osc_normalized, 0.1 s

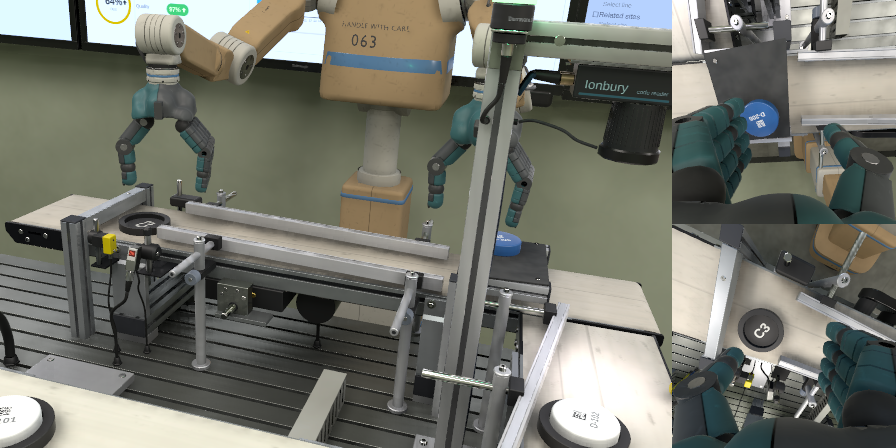R 674 -300 116, 0 2 -100, -37 93 1, 117, tips 0 -74 181, 43 69 183, 14 69 183, -14 69 183, -43 69 183. L 652 300 140, 2 1 -100, -6 -100 -1, 113, tips 0 73 181, 43 -66 184, 14 -66 184, -14 -66 184, -43 -66 184. Camera 1752 323 473, -91 -23 -34, -27 96 6

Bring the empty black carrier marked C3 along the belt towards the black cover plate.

[0.013, -0.059, -0.042, 0.011, 0.008, 0.102, -0.47, 0.000, -0.006, -0.001, 0.000, -0.007, -0.003, 0.000, -0.007, -0.003, 0.000, -0.007, -0.003, 0.000, -0.007, -0.003, -0.003, 0.061, -0.021, 0.001, -0.006, -0.020, -0.27, 0.000, -0.016, 0.000, 0.000, -0.023, 0.000, 0.000, -0.023, 0.000, 0.000, -0.023, 0.000, 0.000, -0.023, 0.000]
